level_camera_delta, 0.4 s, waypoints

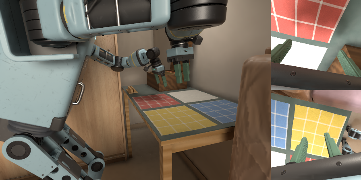R 183 107 559, 9 99 -10, -78 0 -63, 40. L 167 200 950, 25 97 6, -23 0 97, 110. Base. Camera 1073, -1 24 97, 100 6 0

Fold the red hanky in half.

R507524540500479500510 L503508503500500503456 B500500500
